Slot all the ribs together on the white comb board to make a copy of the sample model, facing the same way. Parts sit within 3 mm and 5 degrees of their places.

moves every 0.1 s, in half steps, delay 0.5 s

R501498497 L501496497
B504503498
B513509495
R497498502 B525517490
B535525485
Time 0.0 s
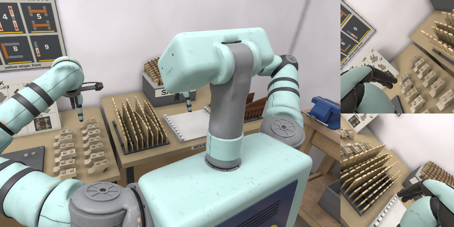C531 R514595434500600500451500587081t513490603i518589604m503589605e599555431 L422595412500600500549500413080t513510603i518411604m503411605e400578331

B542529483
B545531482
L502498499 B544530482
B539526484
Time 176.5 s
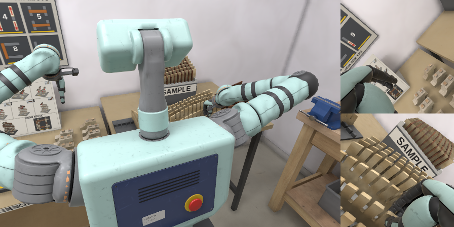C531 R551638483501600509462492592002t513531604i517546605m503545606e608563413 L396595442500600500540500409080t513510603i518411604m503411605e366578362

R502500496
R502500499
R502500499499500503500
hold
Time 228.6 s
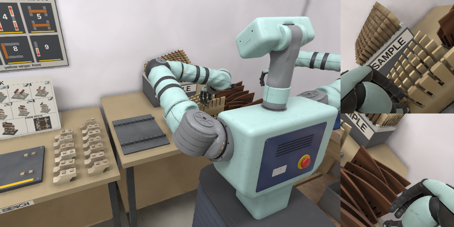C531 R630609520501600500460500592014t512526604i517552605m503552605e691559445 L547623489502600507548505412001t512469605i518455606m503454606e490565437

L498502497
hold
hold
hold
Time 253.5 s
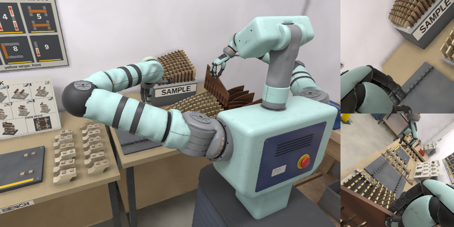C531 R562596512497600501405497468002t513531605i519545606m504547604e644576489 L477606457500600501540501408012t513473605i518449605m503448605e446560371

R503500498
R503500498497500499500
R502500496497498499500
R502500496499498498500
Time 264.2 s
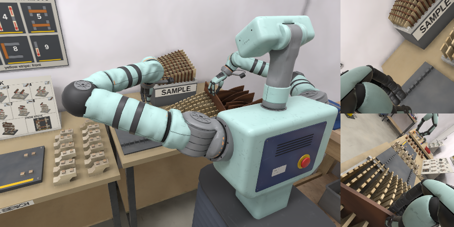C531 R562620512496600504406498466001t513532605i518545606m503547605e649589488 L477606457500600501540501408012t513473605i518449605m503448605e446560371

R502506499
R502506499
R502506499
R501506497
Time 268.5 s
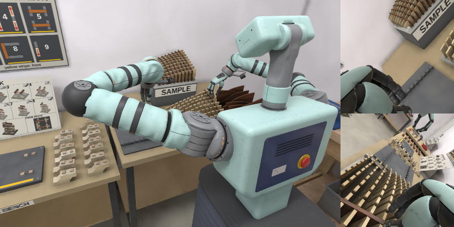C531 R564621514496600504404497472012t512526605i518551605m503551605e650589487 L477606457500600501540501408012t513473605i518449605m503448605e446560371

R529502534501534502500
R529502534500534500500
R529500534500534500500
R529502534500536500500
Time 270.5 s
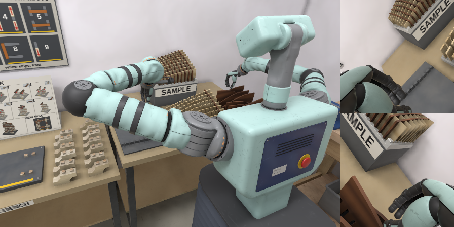C531 R594625551499600503445496584012t512526605i518551605m503551605e663583481 L477606457500600501540501408012t513473605i518449605m503448605e446560371

R505500504
R503498501502502499500
hold
hold
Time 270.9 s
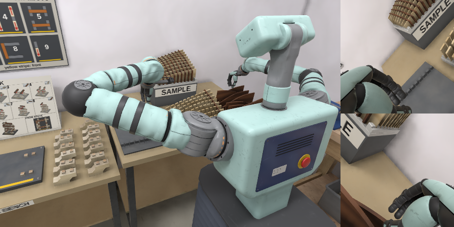C531 R598627556498600504460496592012t512526605i518551605m503551605e662583482 L477606457500600501540501408012t513473605i518449605m503448605e446560371

hold
R501502497
R502506499
R502508499
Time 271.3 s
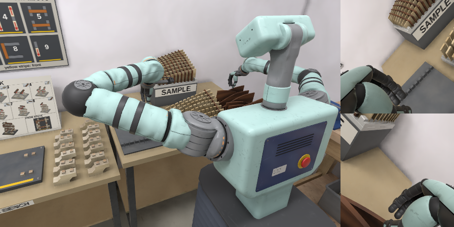C531 R599628558499600504465496593012t512526605i518551605m503551605e661583482 L477606457500600501540501408012t513473605i518449605m503448605e446560371

R502508499
R501506497
R501506497
R501508497
R501508497
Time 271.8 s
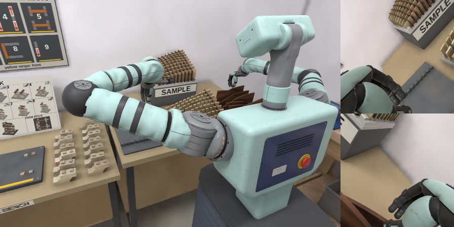C531 R599629558499600504465496593012t512526605i518551605m503551605e661584482 L477606457500600501540501408012t513473605i518449605m503448605e446560371

R501508497
R499508498
R499506498
hold
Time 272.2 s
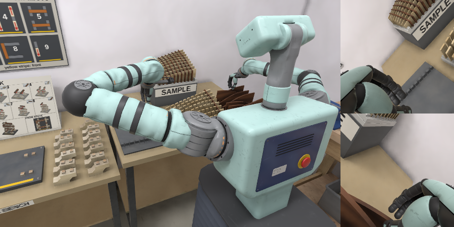C531 R599631558499600504465496593012t512526605i518551605m503551605e661585482 L477606457500600501540501408012t513473605i518449605m503448605e446560371

R501498497
hold
hold
Rt500506500i500495500m500495500
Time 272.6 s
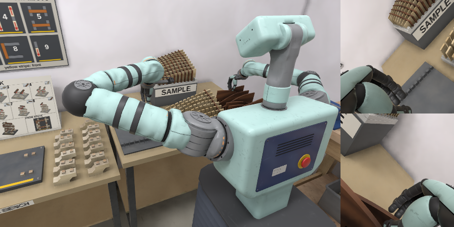C531 R599634558499600504465496593012t512526605i518551605m503551605e661586482 L477606457500600501540501408012t513473605i518449605m503448605e446560371

hold
Rt500506500i500495500m500495500
Rt500506500i500495500m500494500
Rt500501499m500499499
Rt501506498i499497499m500498499
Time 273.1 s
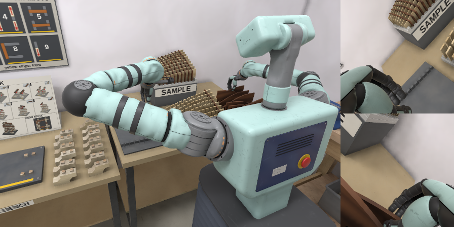C531 R599634558499600504465496593012t512527605i518551605m503551605e661586482 L477606457500600501540501408012t513473605i518449605m503448605e446560371

Rt501511496i499496498m501498498
hold
Rt501511497i500495498m501496499
Rm500496498
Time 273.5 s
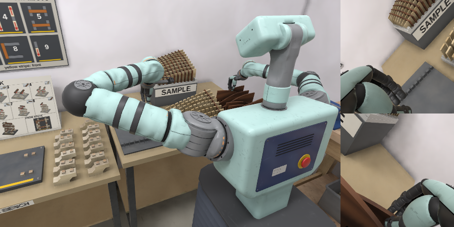C531 R599634558499600504465496593003t512531606i518546606m503547606e661586482 L477606457500600501540501408012t513473605i518449605m503448605e446560371

Rm500495498
hold
R501492497
R501486497
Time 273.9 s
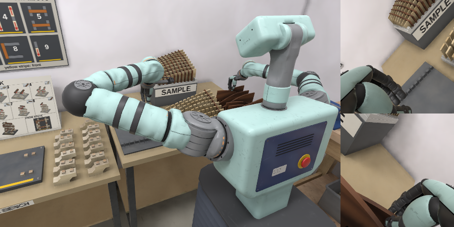C531 R599634558499600504465496593002t512532605i518546606m504547606e661586482 L477606457500600501540501408012t513473605i518449605m503448605e446560371

R501480497
R501476497
R499470498
R499464498
R499458498
R500452496
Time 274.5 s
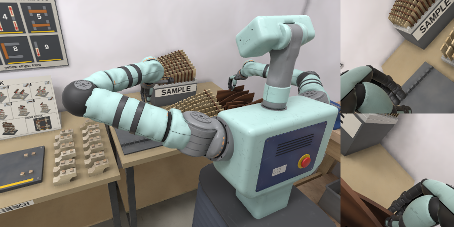C531 R599633558499600504465496593002t512532605i518546606m504547606e661586482 L477606457500600501540501408012t513473605i518449605m503448605e446560371

R500446496
R500444496
R498442497
R500442496
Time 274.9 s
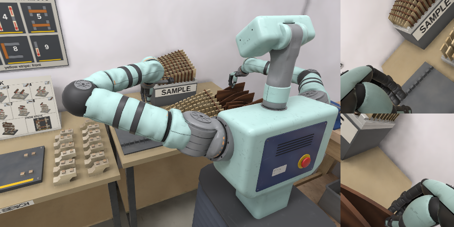C531 R599628558499600504465496593002t512532605i518546606m504547606e661584482 L477606457500600501540501408012t513473605i518449605m503448605e446560371

R501442497
R499442498500498500500
R499444498
R500450496
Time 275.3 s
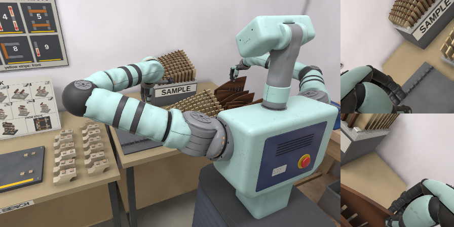C531 R599617558499600504465496593002t512532605i518546606m504547606e661579482 L477606457500600501540501408012t513473605i518449605m503448605e446560371

R499456494500498500500
R498462492500496500500
R494470490500494500500
R491476489500492500500
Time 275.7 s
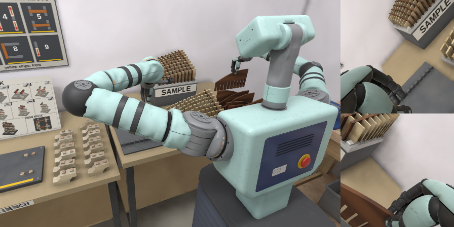C531 R598605558499600504464496593002t512532605i518546606m504547606e660575483 L477606457500600501540501408012t513473605i518449605m503448605e446560371

R491482489500492500500
R495488491500494500500
hold
hold
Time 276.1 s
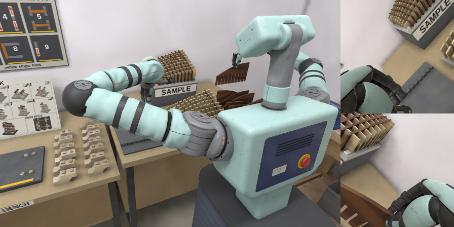C531 R598596557499600504462496592002t512532605i518546606m504547606e658571483 L477606457500600501540501408012t513473605i518449605m503448605e446560371

R501496497
hold
R500494496
R498490497
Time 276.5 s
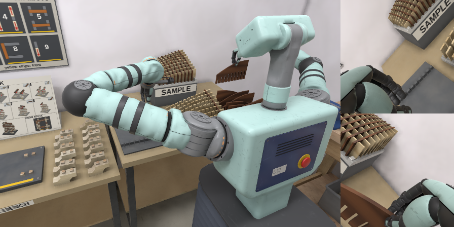C531 R596592555499600504457496590002t512532605i518546606m504547606e658570483 L477606457500600501540501408012t513473605i518449605m503448605e446560371

R497484495500498500500
R496478493500494500500
R491478489500492500500
R488480484500490500500
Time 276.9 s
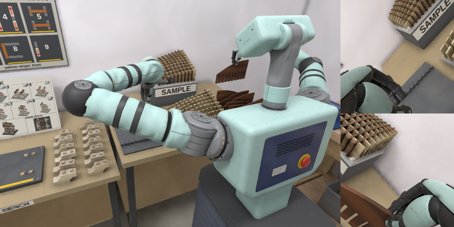C531 R596592555499600504457496590002t512532605i518546606m504547606e658570483 L477606457500600501540501408012t513473605i518449605m503448605e446560371

R485484481500486500500t502510497i499494498m500496499
R481490479500484500500
R479494475500482500500
R475494473500478500500
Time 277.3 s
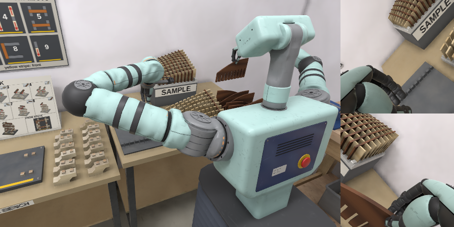C531 R595589554499600504454496589002t512532605i518546606m504547606e657569483 L477606457500600501540501408012t513473605i518449605m503448605e446560371

R474496471500476500500
R472498468500474500500e495500503
R470498469500474500500
R469500467498472501500
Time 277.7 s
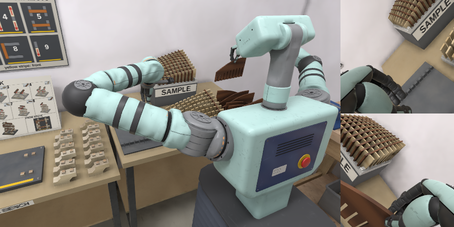C531 R591587550499600504445496583002t513532605i518546606m503546606e657569483 L477606457500600501540501408012t513473605i518449605m503448605e446560371

R468500465498472501500
R471500466500474500500
R471498466500472500500
R468500465500472500500
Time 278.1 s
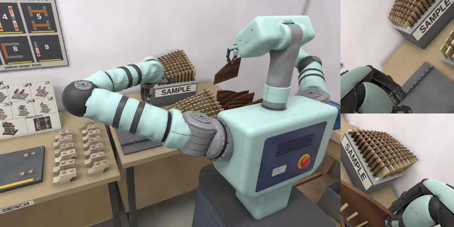C531 R585587544498600504430496572002t513532605i518546606m503546606e657569483 L477606457500600501540501408012t513473605i518449605m503448605e446560371

R468500465500474500500
R470498464498474501500
R470498464498472501500
R469500467500472500500
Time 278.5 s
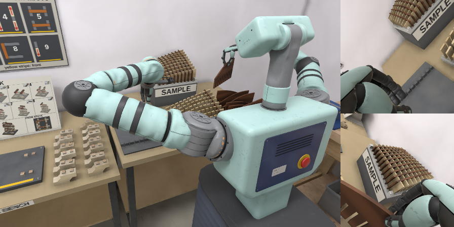C531 R578588537498600503417496555002t513532605i518546606m503546606e655570484 L477606457500600501540501408012t513473605i518449605m503448605e446560371

R469502467500472500500
R471502466500472500500
R472502468500474500500
R472502468498474501500
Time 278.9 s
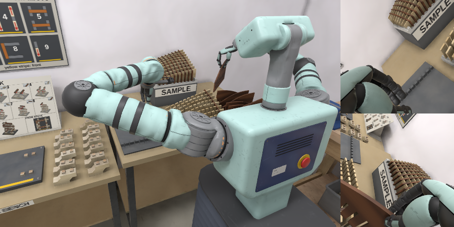C531 R571588530497600502407496537002t513532605i518546606m503546606e652572486 L477606457500600501540501408012t513473605i518449605m503448605e446560371

R471500466498472501500t500509497i499493497m500497498
R469500467500472500500
R469502467500474500500
R471504466500474500500
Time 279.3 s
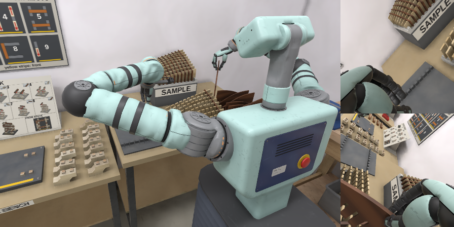C531 R564589523497600502401497516002t513532605i518546606m503546606e648574487 L477606457500600501540501408012t513473605i518449605m503448605e446560371

R472508468500474500500
R474510471500476500500
R478514473498480501500
R482516476498482501500
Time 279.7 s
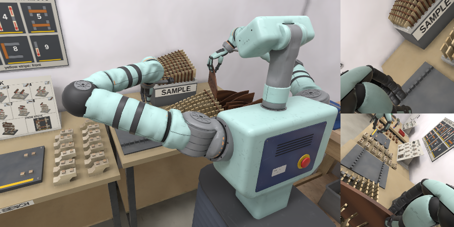C531 R557590516497600501400497495002t512532605i517546605m503546606e642575489 L477606457500600501540501408012t513473605i518449605m503448605e446560371

R484516479500484500500
R487518482500486500500
R491518484500488500500
R493516488500492500500
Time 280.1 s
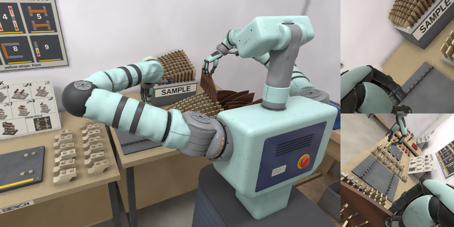C531 R551593509497600500403497476002t512532605i517546605m503546606e636577491 L477606457500600501540501408012t513473605i518449605m503448605e446560371

R495512491500496500500
R498506492500498500500
R500502496500498500500
hold
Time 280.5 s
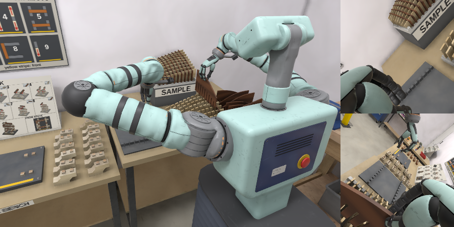C531 R547598505497600499406497465002t512532605i517546605m503546606e632580491 L477606457500600501540501408012t513473605i518449605m503448605e446560371

hold
hold
hold
hold
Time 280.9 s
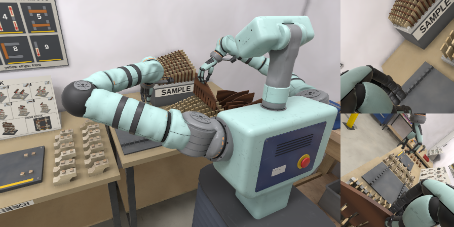C531 R546600504497600499408497462002t512532605i517546605m503546606e631583491 L477606457500600501540501408012t513473605i518449605m503448605e446560371

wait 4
R503500498
R503502498503498501500
R503502498
R503502498502498499500
R503502498502498499500
R503500498503498501500
R503498498503498501500
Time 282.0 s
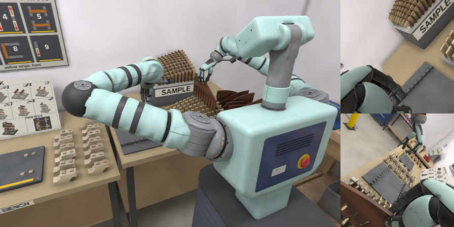C531 R546601504497600499408497461002t512532605i517546605m503546606e631583491 L477606457500600501540501408012t513473605i518449605m503448605e446560371

hold
hold
R501498497
Rt500510497i500495498
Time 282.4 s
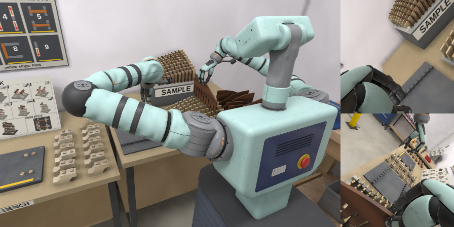C531 R546602504497600500408498460002t512532605i517546605m503546606e631584491 L477606457500600501540501408012t513473605i518449605m503448605e446560371

R502500499499500498500
R502500499
R501500497
R501502497
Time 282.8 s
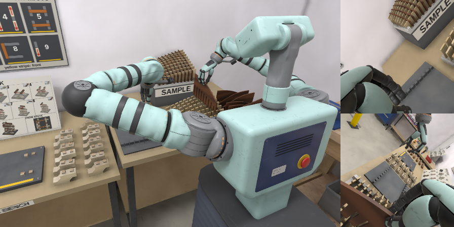C531 R546602504497600502409498459002t512532605i517546605m503546606e631584491 L477606457500600501540501408012t513473605i518449605m503448605e446560371

R501504497
R502506496
R503506498
R504506500
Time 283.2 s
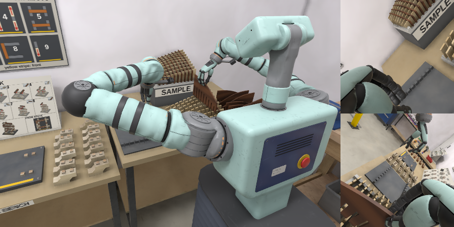C531 R546603504498600501409499459002t512532605i518546605m503546606e631584491 L477606457500600501540501408012t513473605i518449605m503448605e446560371

R502508499
R502508499
R502506496
R502506496
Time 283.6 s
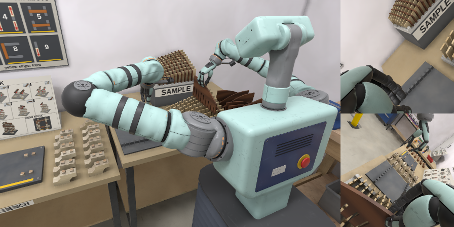C531 R546605504498600501409499459002t512532605i518546605m503546606e631585491 L477606457500600501540501408012t513473605i518449605m503448605e446560371

R502506499
R502506499
R503506498
R502506496
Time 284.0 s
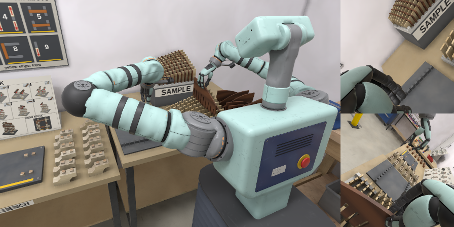C531 R546607504498600501409499459002t512532605i518546605m503546606e631586491 L477606457500600501540501408012t513473605i518449605m503448605e446560371

R501506497
R502506499
R502506499
R502506496
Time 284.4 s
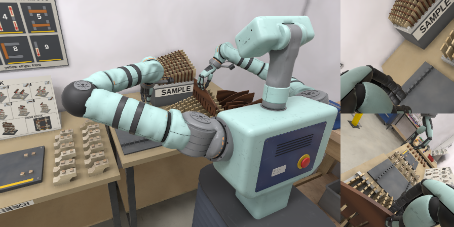C531 R546609504498600501409499459002t512532605i518546605m503547606e631588491 L477606457500600501540501408012t513473605i518449605m503448605e446560371

R502506496
R503506498
R503506498
R502506499
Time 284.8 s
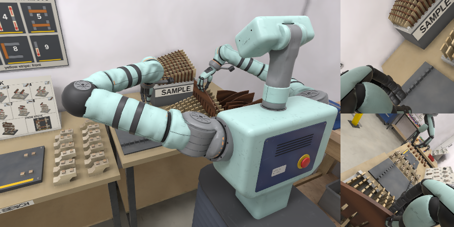C531 R546611504498600501409499459002t512532605i518546605m503547606e632589491 L477606457500600501540501408012t513473605i518449605m503448605e446560371

R500506500
R502506499
R501508497
R502508496
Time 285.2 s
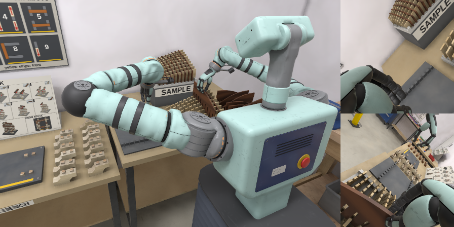C531 R546614504498600501409499459002t512532605i518546605m503547606e632590491 L477606457500600501540501408012t513473605i518449605m503448605e446560371

R503506498
hold
hold
hold
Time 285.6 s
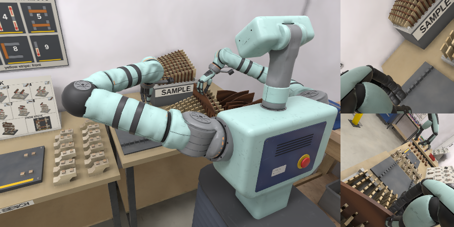C531 R546616504498600501409499459002t512532605i518546605m503547606e632592491 L477606457500600501540501408012t513473605i518449605m503448605e446560371

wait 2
R502498499500502500500
hold
R501500497
R501502497
R501502497
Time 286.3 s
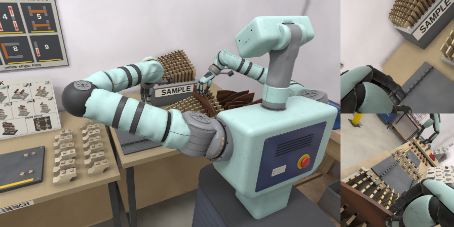C531 R546617504498600501409499459002t512532605i518546605m503547606e633593491 L477606457500600501540501408012t513473605i518449605m503448605e446560371

R501502497
R501502497
R502504499
R502506499
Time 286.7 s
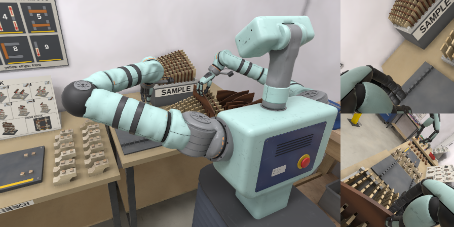C531 R546618504498600501408499460002t512532605i518546605m503547606e633593491 L477606457500600501540501408012t513473605i518449605m503448605e446560371

R502506499
R503504498
R503504498
R502504499
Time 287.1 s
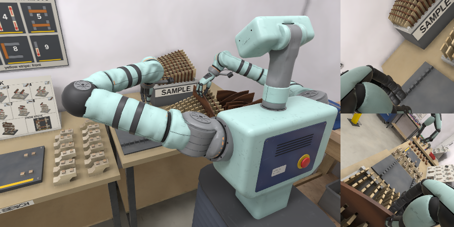C531 R546619504498600501408499460002t512532605i518546605m503546606e633594490 L477606457500600501540501408012t513473605i518449605m503448605e446560371

R502506499
R502506499
R502506499
R502506499
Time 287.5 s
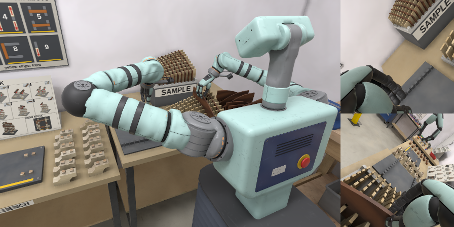C531 R546621504498600501408499460002t512532605i518546605m503547606e633595490 L477606457500600501540501408012t513473605i518449605m503448605e446560371

R501506497
R501506497
R501506497
R501504497
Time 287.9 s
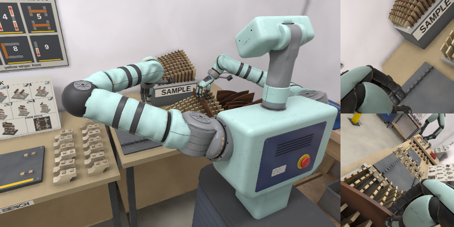C531 R546623504498600501408499460002t512532605i518546605m503547606e633596490 L477606457500600501540501408012t513473605i518449605m503448605e446560371

R502504499
R502506499
R501506497
R501506497
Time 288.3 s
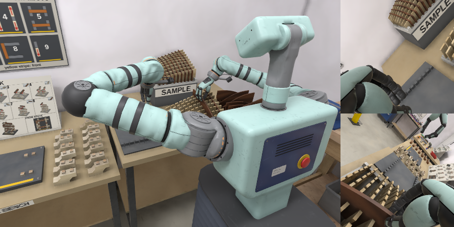C531 R546625504498600501408499460002t512532605i518546605m503546606e633597490 L477606457500600501540501408012t513473605i518449605m503448605e446560371

R502506496
R503504498
R502500499
hold
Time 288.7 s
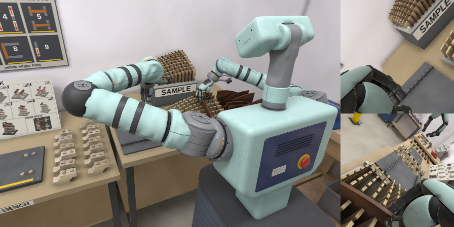C531 R546627504498600501408499460002t512532605i518546605m503546606e633598490 L477606457500600501540501408012t513473605i518449605m503448605e446560371

hold
Rt500507498i500496499m500497499
Rt500502499i500499499m500499499
Rt500499500i500501500m500501500
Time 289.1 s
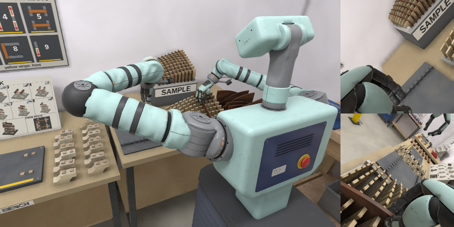C531 R546629504498600501408499460002t512532605i518546605m503546606e633599489 L477606457500600501540501408012t513473605i518449605m503448605e446560371

Rt500499500i500501500
Rt500498500i500502500m500502500
Rt500498500i500503500m500503500
Rt500496500i500504500m500504500
hold
Rt501498499
